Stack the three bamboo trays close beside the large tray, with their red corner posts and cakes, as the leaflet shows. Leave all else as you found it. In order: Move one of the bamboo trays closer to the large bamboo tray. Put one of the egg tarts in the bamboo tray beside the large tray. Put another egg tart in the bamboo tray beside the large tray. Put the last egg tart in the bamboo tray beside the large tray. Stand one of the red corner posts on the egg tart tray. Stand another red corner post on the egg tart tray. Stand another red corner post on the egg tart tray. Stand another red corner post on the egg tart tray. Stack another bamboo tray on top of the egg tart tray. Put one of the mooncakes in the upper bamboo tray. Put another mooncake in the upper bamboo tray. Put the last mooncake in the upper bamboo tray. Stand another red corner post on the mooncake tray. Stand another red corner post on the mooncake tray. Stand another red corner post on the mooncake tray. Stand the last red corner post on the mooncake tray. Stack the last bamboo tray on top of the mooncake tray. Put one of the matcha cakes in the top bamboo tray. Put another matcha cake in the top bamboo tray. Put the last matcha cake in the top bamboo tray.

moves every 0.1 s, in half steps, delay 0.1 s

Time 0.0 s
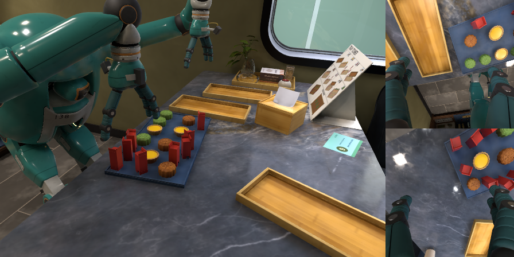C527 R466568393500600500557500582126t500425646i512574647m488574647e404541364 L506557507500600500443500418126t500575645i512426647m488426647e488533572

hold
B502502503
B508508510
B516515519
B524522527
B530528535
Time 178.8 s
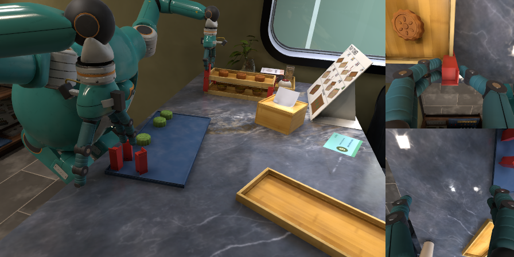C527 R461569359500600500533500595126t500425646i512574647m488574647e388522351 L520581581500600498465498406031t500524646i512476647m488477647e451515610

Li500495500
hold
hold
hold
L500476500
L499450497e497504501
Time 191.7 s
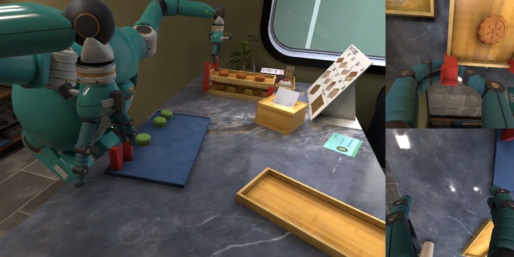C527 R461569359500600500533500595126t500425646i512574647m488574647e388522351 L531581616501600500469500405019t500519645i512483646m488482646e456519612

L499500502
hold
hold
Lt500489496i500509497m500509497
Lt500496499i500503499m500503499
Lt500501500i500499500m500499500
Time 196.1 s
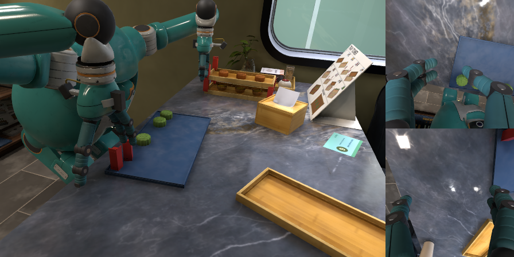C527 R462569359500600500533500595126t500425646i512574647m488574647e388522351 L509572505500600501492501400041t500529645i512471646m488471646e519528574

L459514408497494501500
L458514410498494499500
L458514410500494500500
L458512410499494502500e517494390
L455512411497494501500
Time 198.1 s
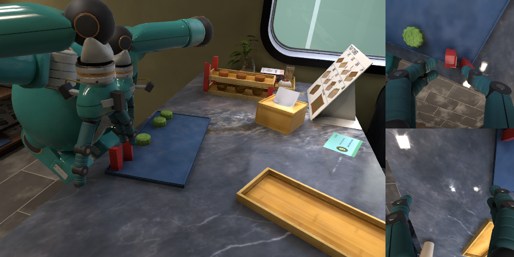C527 R461569359500600500533500595126t500425646i512574647m488574647e388522351 L455588422500600500511500401039t500528646i512472647m488473647e505529478

hold
L500500500
hold
hold
hold
L499498497500492500500
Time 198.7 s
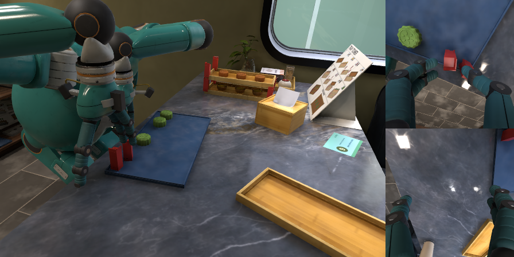C527 R461569359500600500533500595126t500425646i512574647m488574647e388522351 L455590422500600500511500401039t500528646i512472647m488472646e505530478

L498498495500484500500
L496498489500474500500
L495500488500468500500
L493500487500466500500
L495500488500466500500
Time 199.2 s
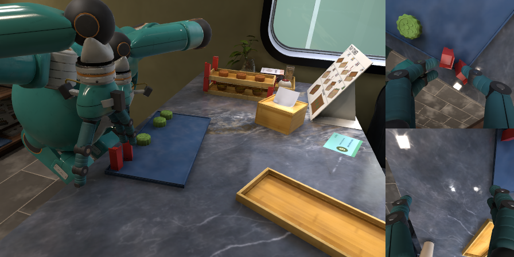C527 R461569359500600500533500595126t500425646i512574647m488574647e388522351 L454589420500600500535500406039t500528646i512472647m488472646e503529476

L496500487500466500500
L494500486500468500500
L493500487500468500500
L492500489500466500500
L493500487500466500500
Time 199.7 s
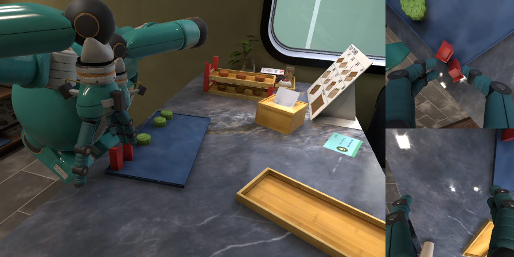C527 R461569359500600500533500595126t500425646i512574647m488574647e388522351 L452589416500600500562500422039t500528646i512472647m488472646e500528474

L496500487500466500500
L496500487500466500500
L495500488500466500500
L493500487500466500500
L493500487499468502500
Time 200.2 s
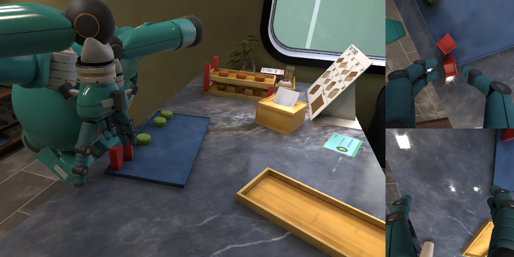C527 R461569359500600500533500595126t500425646i512574647m488574647e388522351 L450589413500600500584500446039t500528646i512472647m488472646e496527472

L495500488499470502500
L496500489500472500500
L497500492498478499500
L498500495498486499500
L499500497500494500500
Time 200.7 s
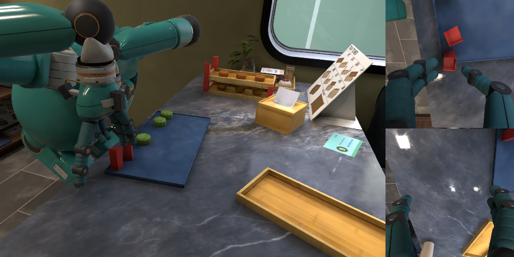C527 R461569359500600500533500595126t500425646i512574647m488574647e388522351 L449589410500600499594500466039t500528646i512472647m488472646e494526470

hold
hold
L499508502
L500514504
L499522502
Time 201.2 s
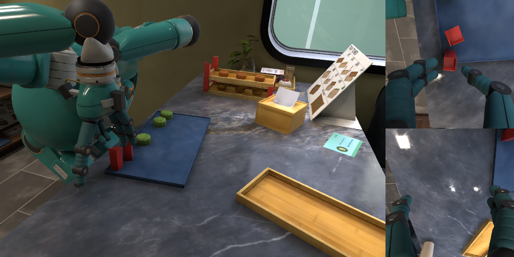C527 R461569359500600500533500595126t500425646i512574647m488574647e388522351 L449591411500600500594500466039t500528646i512472647m488472646e494527470

L500528500
L498532499
L498530499
L500524500
L500516500
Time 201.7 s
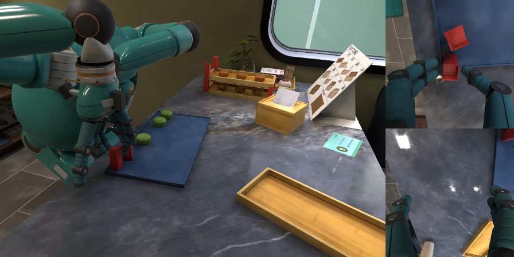C527 R461569359500600500533500595126t500425646i512574647m488574647e388522351 L449599411500600500594500467039t500528646i512472647m488472646e495531469

L500508500
hold
Lt500496500i500504500m500504500
L500500500t500488500i500512500m500512500
Lt500488500i500512500
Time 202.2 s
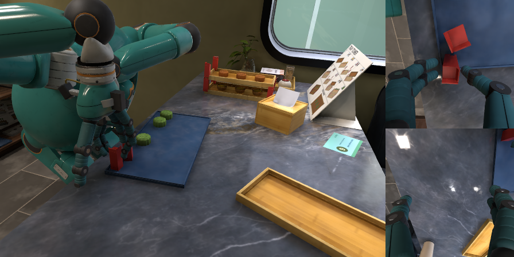C527 R461569359500600500533500595126t500425646i512574647m488574647e388522351 L449600411500600500594500466031t500525646i512476647m488476647e495531469

Lt500492500i500508500m500508500
Lt500495498i500503499m500503499
Lt500489495i500507497m500507497
Lt500484492i500512495m500511495
Lt500485493
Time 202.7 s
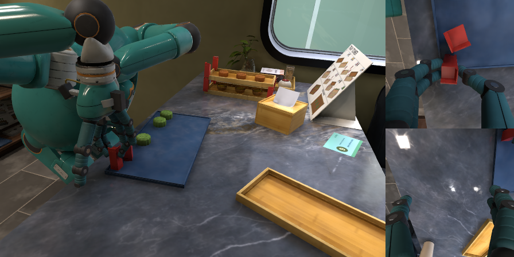C527 R461569359500600500533500595126t500425646i512574647m488574647e388522351 L449600411500600500594500467020t500518645i512481647m488481646e495531469

Lt500485494i500513496m500513496
hold
hold
L500478500
L502452501
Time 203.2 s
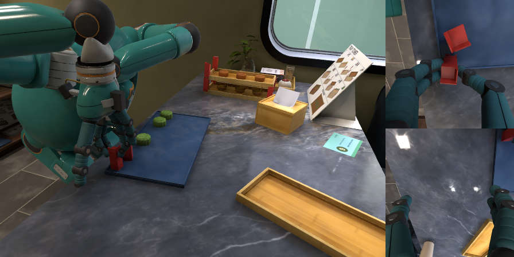C527 R461569359500600500533500595126t500425646i512574647m488574647e388522351 L449598411500600500594500466019t500518645i512482647m488482646e494531469

L502428501
L501416503
L499410502
L501408503
L509414513500496500500
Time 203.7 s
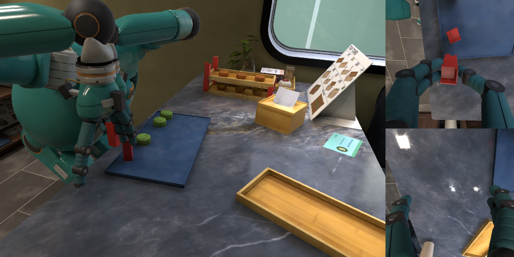C527 R461569359500600500533500595126t500425646i512574647m488574647e388522351 L449576411500600499594500467019t500518645i512482647m488482646e493519472

L523426530500492500500
L539454551500486500500
L552482566502480501500
L558496572502478501500
L559500574502480501500
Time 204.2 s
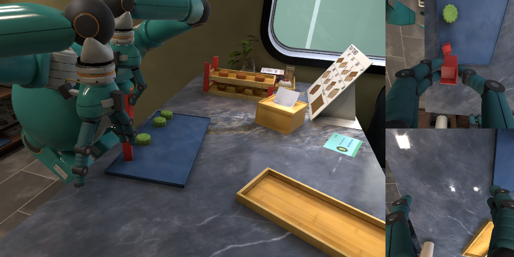C527 R461569359500600500533500595126t500425646i512574647m488574647e388522351 L460565425500600499598500480019t500518645i512482647m488482646e505513485

L556500575501480498500
L557498573501478498500
L556498571502478501500
L556498571502478501500
L556498571502480501500
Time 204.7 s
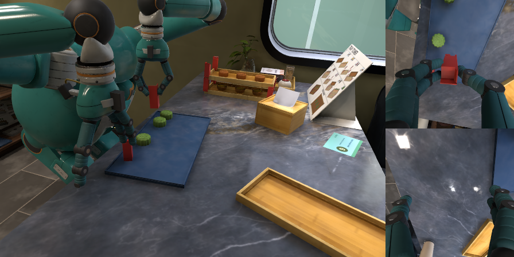C527 R461569359500600500533500595126t500425646i512574647m488574647e388522351 L476564445500600499600500500019t500518645i512482647m488482646e518513507

L560498572502480501500
L558500572501478498500
L557502573501478498500
L557500573502480501500
L560500572502480501500
